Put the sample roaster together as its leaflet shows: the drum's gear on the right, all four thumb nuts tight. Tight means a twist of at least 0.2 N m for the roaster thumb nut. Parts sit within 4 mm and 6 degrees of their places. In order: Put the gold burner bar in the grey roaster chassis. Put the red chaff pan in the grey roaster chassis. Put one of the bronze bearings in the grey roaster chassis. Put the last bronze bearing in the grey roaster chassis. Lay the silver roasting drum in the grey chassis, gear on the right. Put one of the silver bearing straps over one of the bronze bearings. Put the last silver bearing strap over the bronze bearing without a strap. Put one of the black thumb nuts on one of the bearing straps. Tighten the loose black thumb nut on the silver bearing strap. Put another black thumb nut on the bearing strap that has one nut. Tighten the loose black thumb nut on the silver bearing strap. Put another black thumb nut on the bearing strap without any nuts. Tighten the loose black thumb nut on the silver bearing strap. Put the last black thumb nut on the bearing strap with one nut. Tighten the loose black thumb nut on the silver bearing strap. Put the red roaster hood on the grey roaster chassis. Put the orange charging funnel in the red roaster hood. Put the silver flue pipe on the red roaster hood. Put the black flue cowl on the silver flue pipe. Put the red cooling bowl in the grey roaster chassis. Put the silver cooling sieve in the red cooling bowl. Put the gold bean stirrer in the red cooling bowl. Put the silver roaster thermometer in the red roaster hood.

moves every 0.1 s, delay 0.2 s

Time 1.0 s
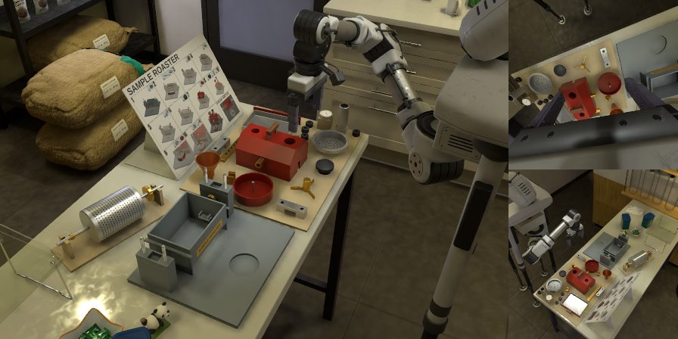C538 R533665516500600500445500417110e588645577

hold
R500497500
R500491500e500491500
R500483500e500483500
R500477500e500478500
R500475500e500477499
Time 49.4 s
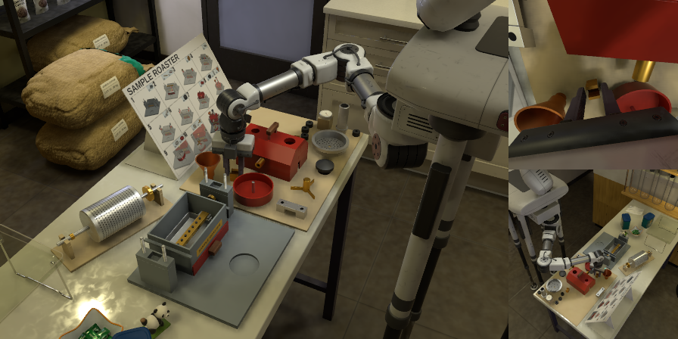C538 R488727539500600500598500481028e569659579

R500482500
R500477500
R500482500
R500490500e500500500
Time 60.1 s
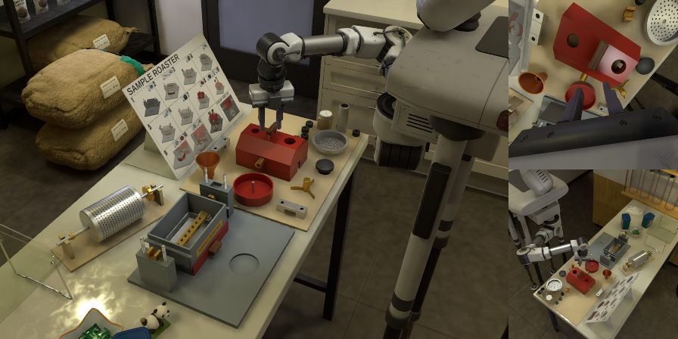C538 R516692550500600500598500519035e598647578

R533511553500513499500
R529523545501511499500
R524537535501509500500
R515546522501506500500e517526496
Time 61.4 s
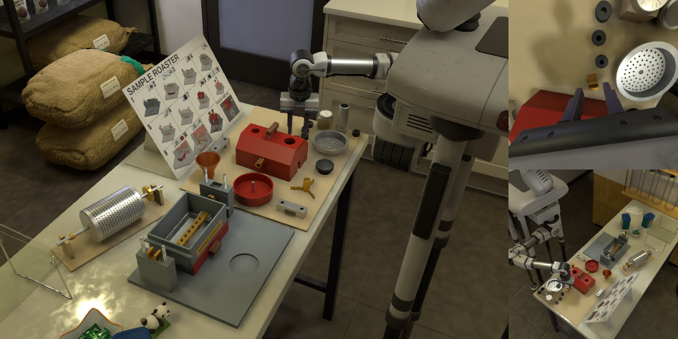C538 R536719581500600500600500493035e626664571

R499519501
R499516501
R500509500
R500503500
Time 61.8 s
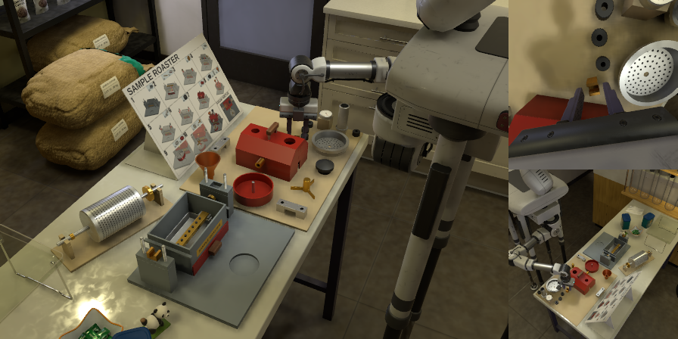C538 R536725581500600500600500491035e626667572

hold
R500500500500500500465
hold
hold
hold
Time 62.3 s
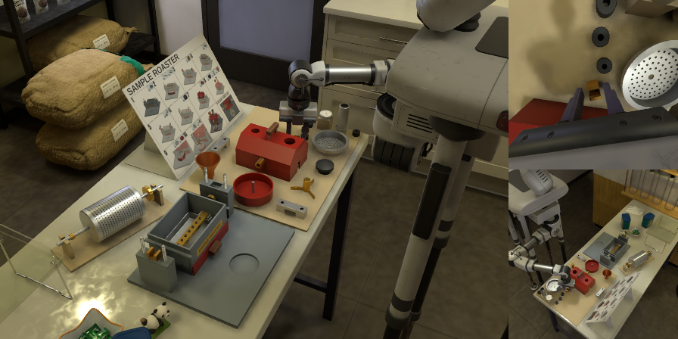C538 R536727581500600500600500491035e626668572

hold
hold
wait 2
R500493500
R500484500
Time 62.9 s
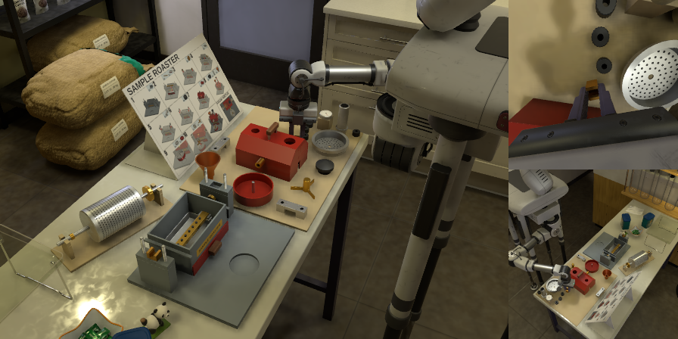C538 R536727581500600500600500491019e626668572

R500470501
R500457501
R499447497499499499500
R495443492499496499500e489474502
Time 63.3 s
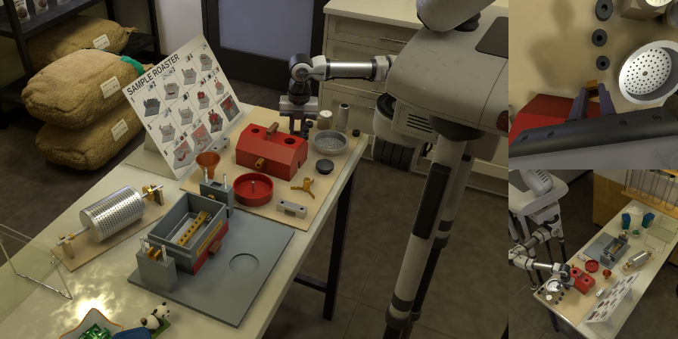C538 R536720581500600500600500491019e626664571

R486448481499491499500e482469503
R477458469499486498500e476458502
R469474459499482498500
R464487453498480498500
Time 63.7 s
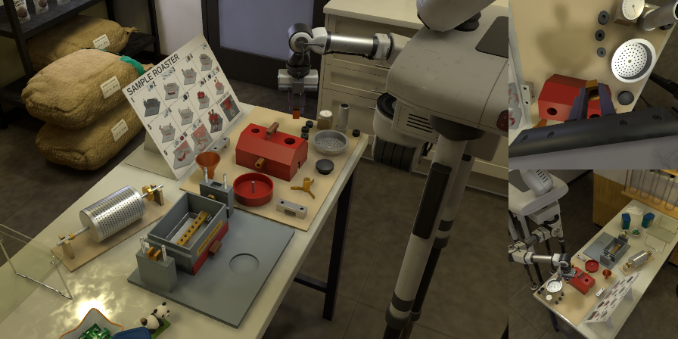C538 R533697577501600499600499498019e622651572

R464494451498479497500
R464496451498478497500
R464496451499478498500
R464496451499479498500
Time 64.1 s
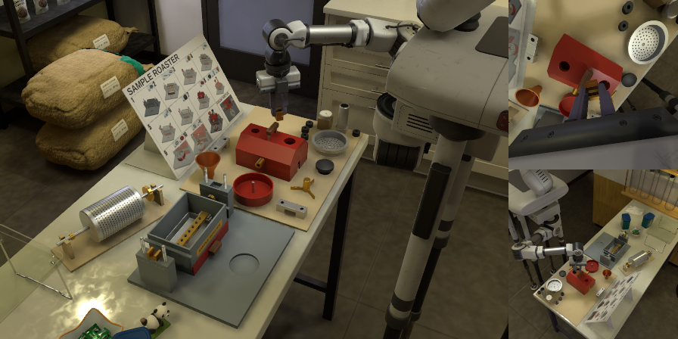C538 R518689558505600498596495527019e603641576

R463497452499479497500e437496496
R462498452500478497500e435499492
R464497451500478497500
R465495451500479498500
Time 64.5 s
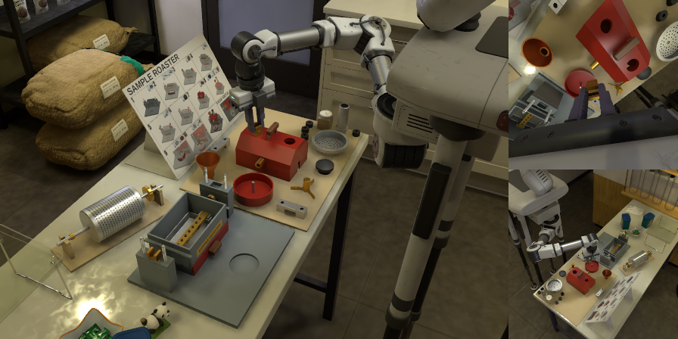C538 R502687537510599499582492557019e577638576

R466498452500479498500
R467504455501480498500
R474512466501485498500
R483518478500490499500
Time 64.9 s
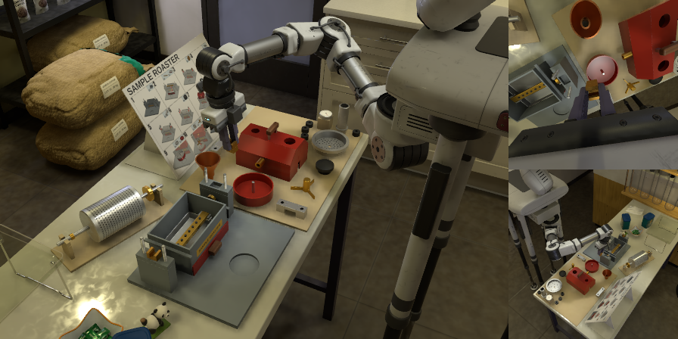C538 R486686515514599504559488580019e549636568

R491517490500495500500
R497513497
R499511499
R500511500
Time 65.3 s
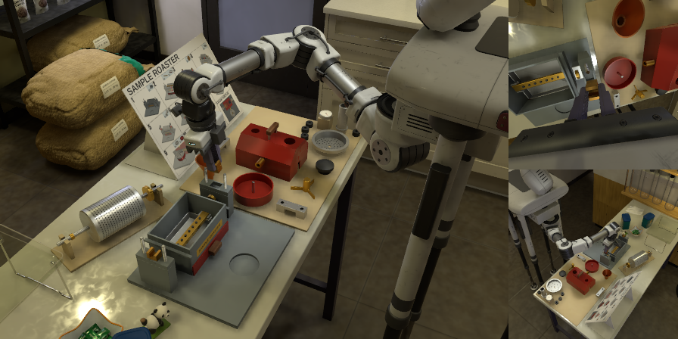C538 R478693505516598507544486589019e536639561

R500510500
R500510501
R500509500
R500508500
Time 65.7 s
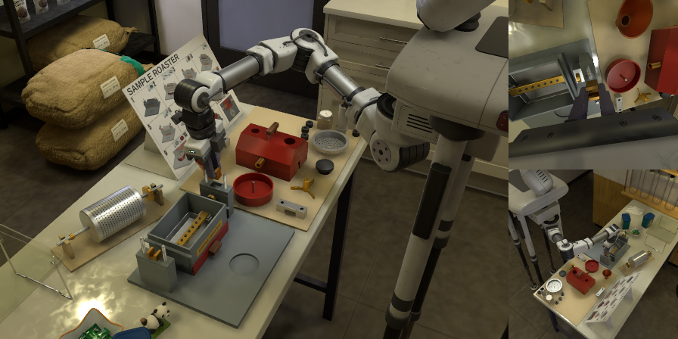C538 R477698504515599507544486589019e535641561

hold
R500501500
hold
hold
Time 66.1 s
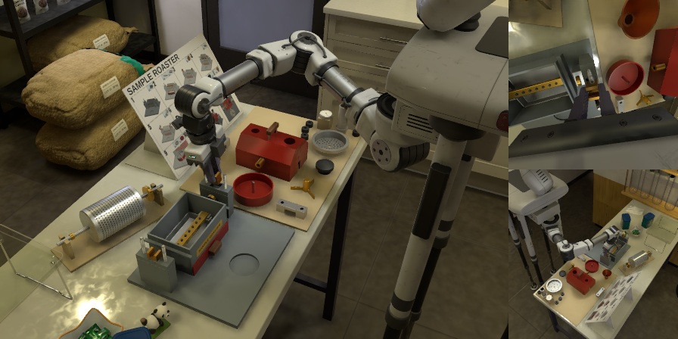C538 R477701504515599507544486589019e535643561

R500503500
R500505500
R500506500
R500505500
R500503500
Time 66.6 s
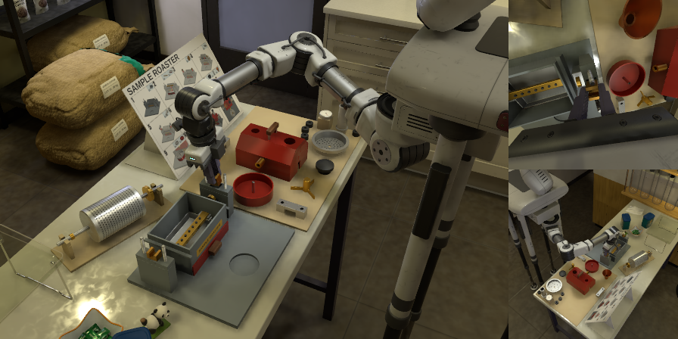C538 R477702504515599507544486589019e534643562

R499501499
hold
R499500499
R499500500499500502500
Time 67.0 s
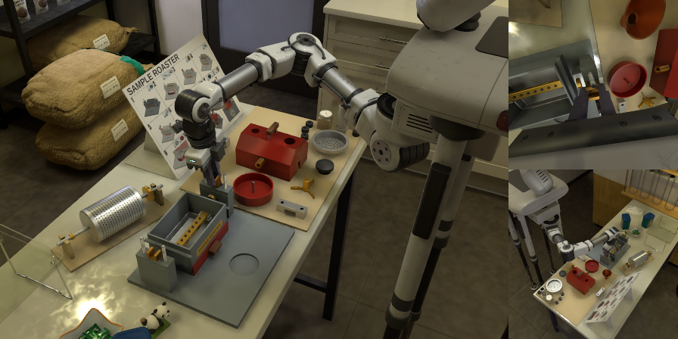C538 R477704504515599508544486589019e534644562

R499500500498500504500
R500502500497500506500
R500503500496500507500
R500504500496500508500
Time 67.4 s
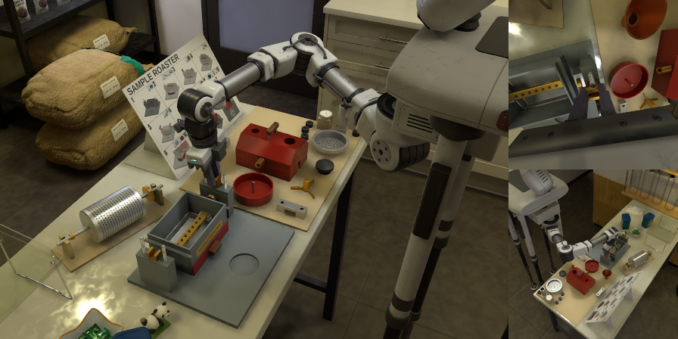C538 R477704504512599506544489589019e535644562

R500504501496500508500
R500505501497500506500
R500505501e504507504
R500504500e499507501
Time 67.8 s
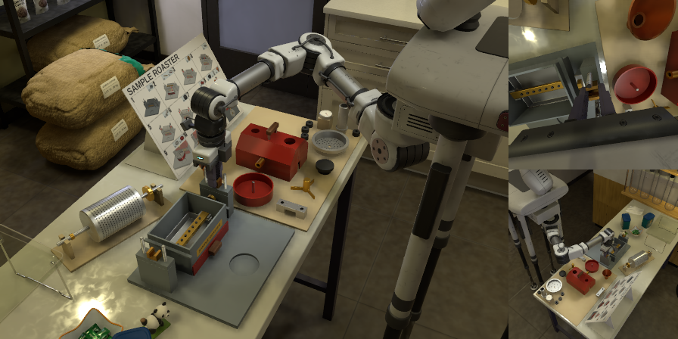C538 R478706505501600500545499589019e541646567

Re499502500
hold
hold
R500501500500500500518
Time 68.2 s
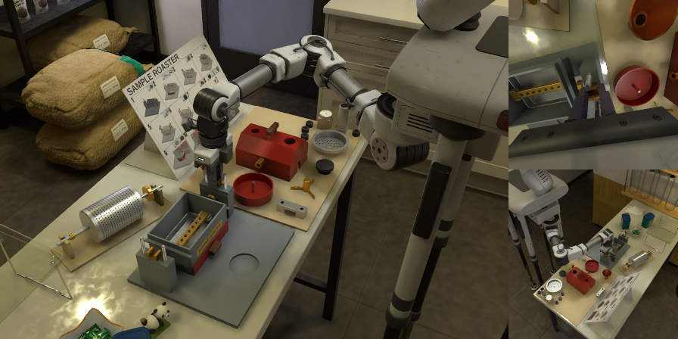C538 R478707505500600500545500589019e542648568

hold
hold
hold
hold
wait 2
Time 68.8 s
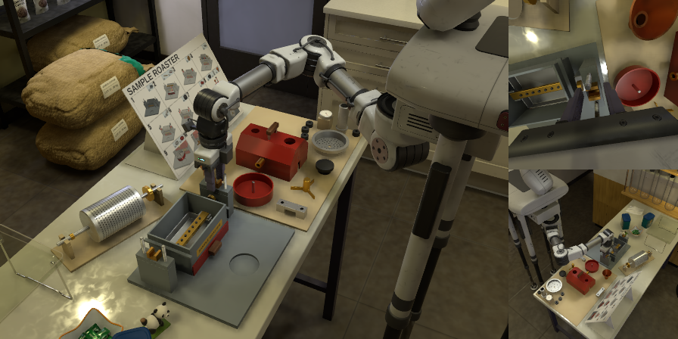C538 R478707505500600500545500589037e542648568

hold
R500494500
R499485500
R497472499500498500500
R493463498500495500500
R483465495500490500500
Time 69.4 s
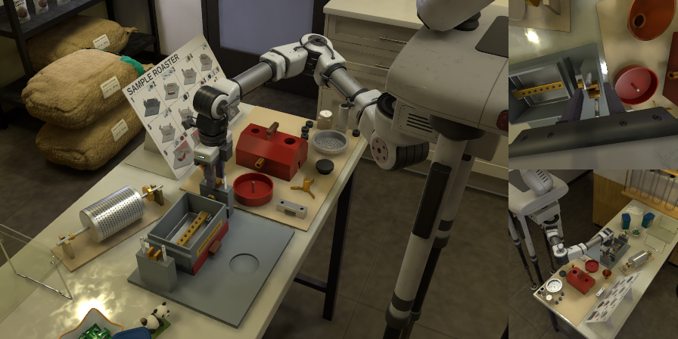C538 R477704505500600500545500589037e542647568

R471474493500484500540
R457488491500477500540
R447501489500472500540
R444510488501469500540
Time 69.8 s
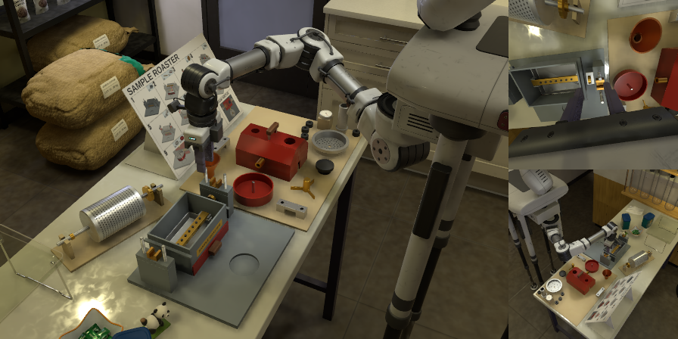C538 R470690503499600500531501595037e537641563

R445515488501469500540
R445516487500469501540
R445516487500469501540
R445517488500469501528
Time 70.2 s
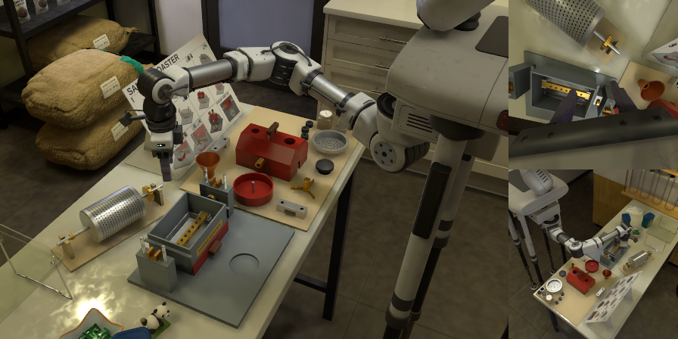C538 R446692498501600500487500599067e520646549

R446518489500470501500
R454521490501475501500
R465523492501482502500
R479521496500490502500
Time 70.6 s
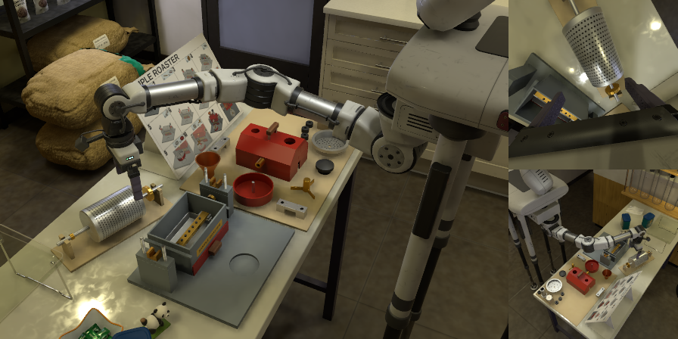C538 R423699493501600499444501583110e505652529

R490515499500495501500
R496508500
hold
hold
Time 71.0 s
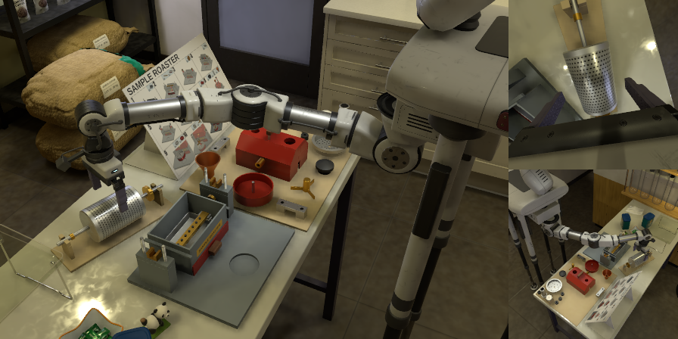C538 R413707491501600499430501571110e499657516

hold
R501506501
R501514501501501501500
R500522501
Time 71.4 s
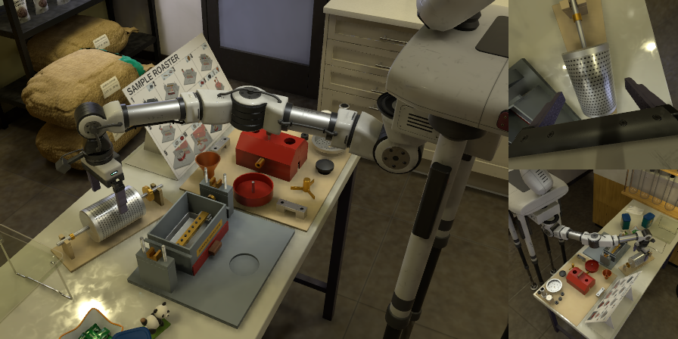C538 R412708491500600500429500571110e499657515

R500526501500500500500
R500523500
R500516499
R500508499
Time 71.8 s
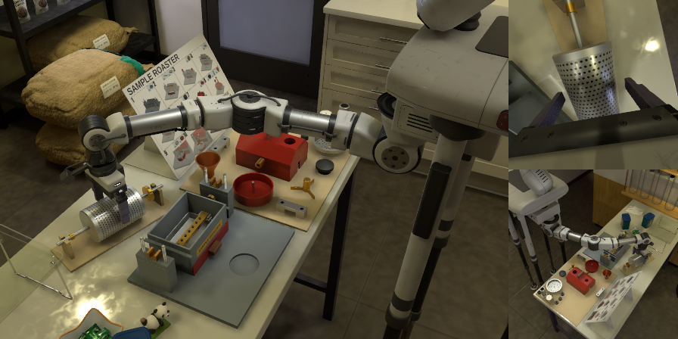C538 R412718491500600500430499571110e499661517

hold
hold
R500500500500500500460
R500500500500500500460
R500500500500500500460
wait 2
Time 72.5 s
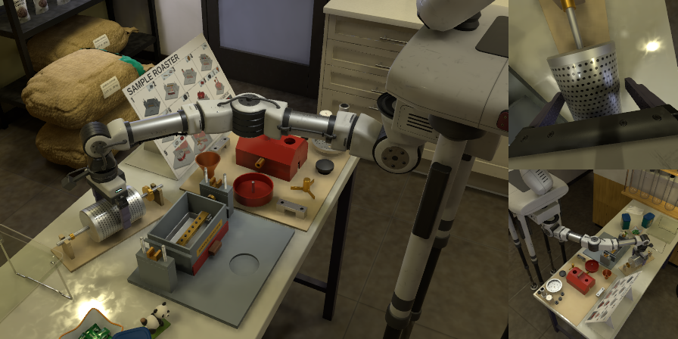C538 R412721491499600500430499571110e499663518

R500500500500500500460
R500500501500500500490
R500500500500500500490
R500500500500500500490
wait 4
R500494501
R500486500
